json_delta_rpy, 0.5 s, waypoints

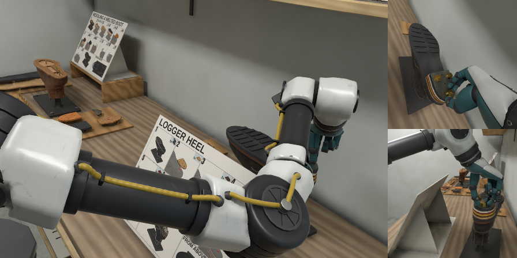R 472 -635 236, -1 0 -100, 98 -21 -1, 20, tips 15 29 124, 24 65 125, 6 64 125, -10 40 64, -21 39 58. Base. Camera -270 -427 658, 89 9 -44, 12 -99 4

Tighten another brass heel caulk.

{"arm": {"position": {"x": 1.9, "y": -2.1, "z": 0.9}, "rotation": {"roll": 0.2, "pitch": -0.5, "yaw": 36.4}, "thumb": {"thumb_x": -0.2, "thumb_y": 0.7, "thumb_z": -0.1}, "index": {"index_x": 0.0, "index_y": -0.1, "index_z": -0.1}, "middle": {"middle_x": 0.0, "middle_y": -0.4, "middle_z": 0.1}, "ring": {"ring_x": -0.1, "ring_y": 0.1, "ring_z": 0.3}, "little": {"little_x": 0.0, "little_y": -0.1, "little_z": 1.3}}}
